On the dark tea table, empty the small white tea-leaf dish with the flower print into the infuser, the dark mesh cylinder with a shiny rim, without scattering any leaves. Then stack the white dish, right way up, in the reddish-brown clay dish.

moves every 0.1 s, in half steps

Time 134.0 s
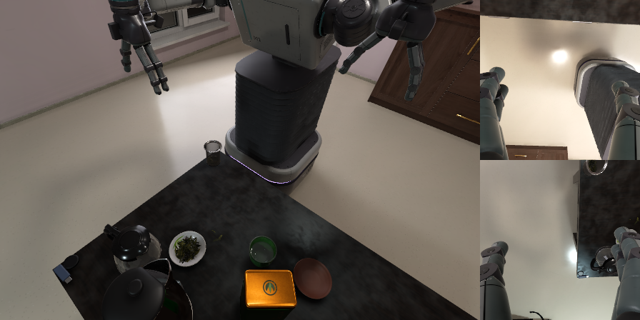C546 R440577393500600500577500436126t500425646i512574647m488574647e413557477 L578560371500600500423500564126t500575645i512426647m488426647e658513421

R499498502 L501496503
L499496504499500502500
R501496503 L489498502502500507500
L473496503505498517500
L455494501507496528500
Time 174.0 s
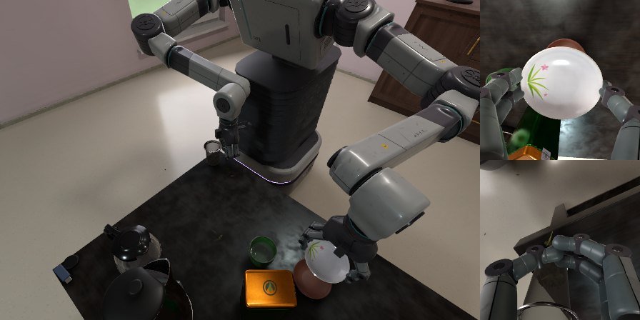C546 R496656401500600500548500412000t500495629i512500631m488501631e427577466 L553627298495600505572507431087t500554646i512451647m488451647e624564366

hold
hold
hold
hold
hold
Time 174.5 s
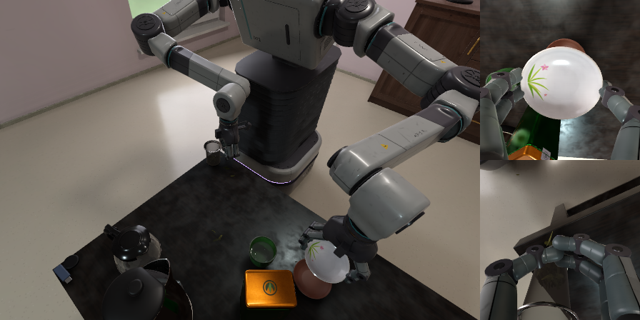C546 R496656401500600500548500412000t500495629i512500631m488501631e427577466 L553627298495600505572507431087t500554646i512451647m488451647e624564366

hold
hold
hold
hold
hold
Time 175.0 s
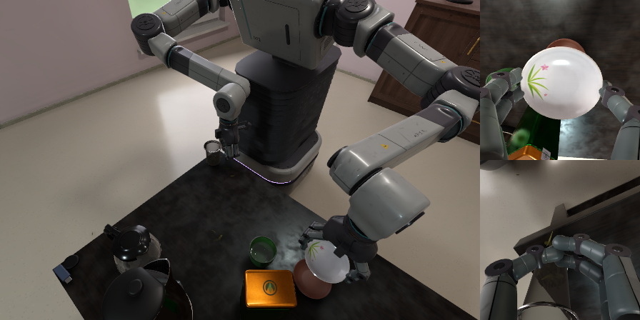C546 R496656401500600500548500412000t500495629i512500631m488501631e427577466 L553627298495600505572507431087t500554646i512451647m488451647e624564366

hold
hold
hold
hold
hold
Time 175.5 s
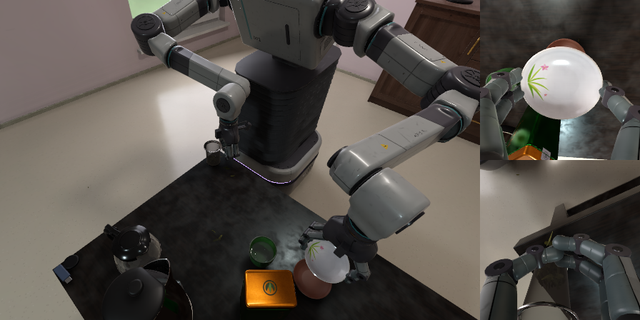C546 R496656401500600500548500412000t500495629i512500631m488501631e427577466 L553627298495600505572507431087t500554646i512451647m488451647e624564366

hold
hold
hold
hold
hold
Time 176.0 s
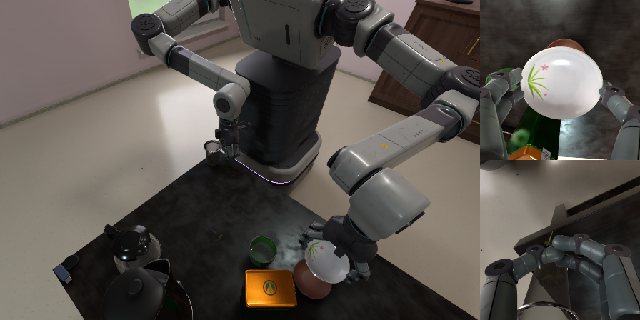C546 R496656401500600500548500412000t500495629i512500631m488501631e427577466 L553627298495600505572507431087t500554646i512451647m488451647e624564366

hold
hold
R501474503
R503452503
R504436501
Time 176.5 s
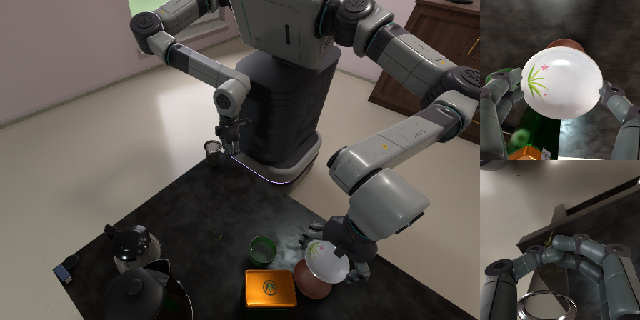C546 R496651401500600500548500412000t500495629i512500631m488501631e426575466 L553627298495600505572507431087t500554646i512451647m488451647e624564366

R501436503e494470494
R497434501
R492438499
R472454494
R453476489
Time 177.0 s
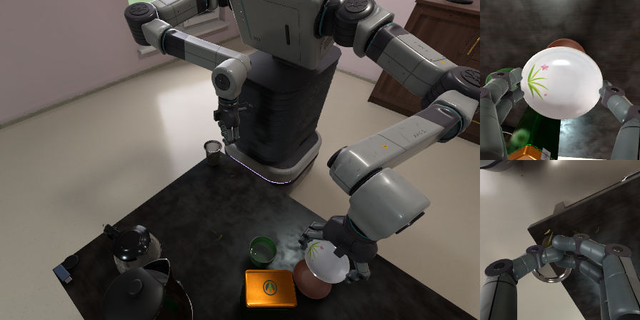C546 R494637401500600500548500412000t500495629i512500631m488501631e423568466 L553627298495600505572507431087t500554646i512451647m488451647e624564366

R440496489
R442504490
R458514491
R478524496
R494520500
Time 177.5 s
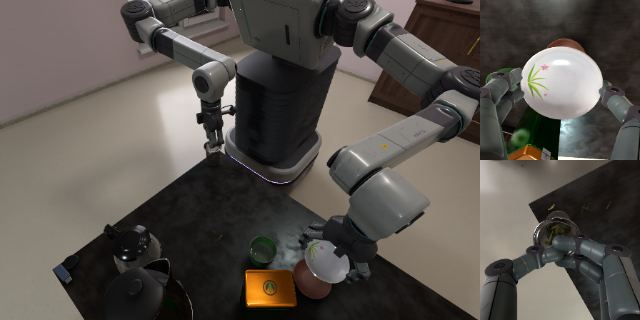C546 R483640398500600500548500412000t500495629i512500631m488501631e420569470 L553627298495600505572507431087t500554646i512451647m488451647e624564366

hold
hold
hold
hold
hold
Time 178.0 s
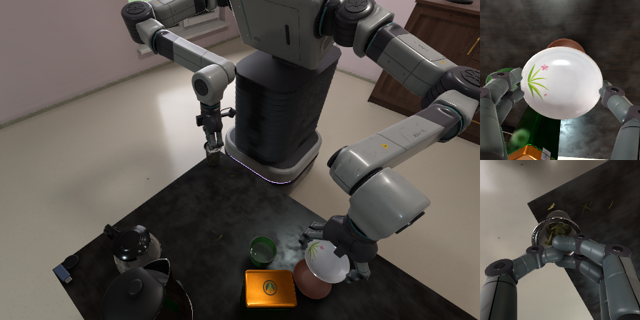C546 R482641398500600500548500412000t500495629i512500631m488501631e420569470 L553627298495600505572507431087t500554646i512451647m488451647e624564366

hold
hold
hold
hold
hold
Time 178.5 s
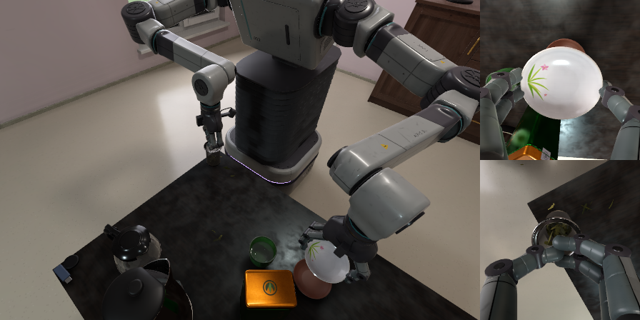C546 R482641398500600500548500412000t500495629i512500631m488500631e420569470 L553627298495600505572507431087t500554646i512451647m488451647e624564366

hold
hold
hold
hold
hold
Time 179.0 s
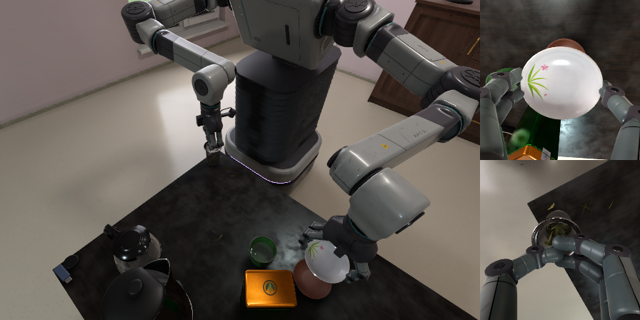C546 R482641398500600500548500412000t500495629i512500631m488500631e420569470 L553627298495600505572507431087t500554646i512451647m488451647e624564366

hold
hold
hold
hold
hold
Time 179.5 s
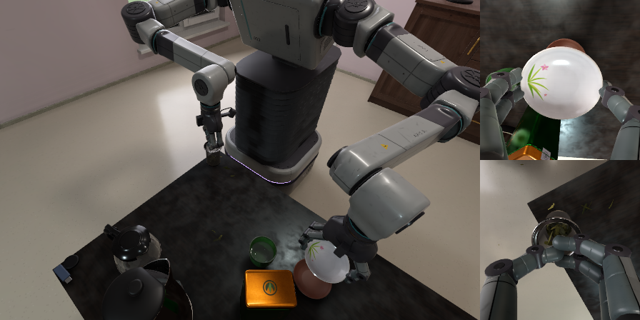C546 R482641398500600500548500412000t500495629i512500631m488500631e420569470 L553627298495600505572507431087t500554646i512451647m488451647e624564366

hold
hold
hold
hold
hold
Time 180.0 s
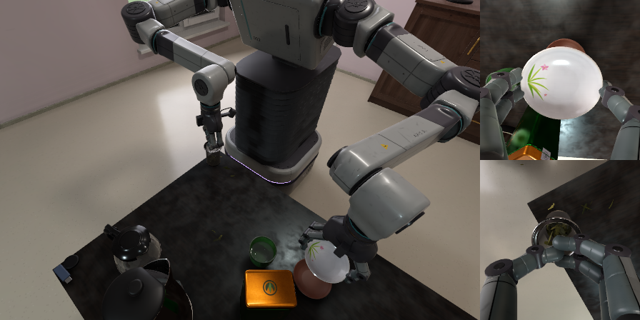C546 R482641398500600500548500412000t500495629i512500631m488500631e420569470 L553627298495600505572507431087t500554646i512451647m488451647e624564366

hold
hold
hold
hold
hold
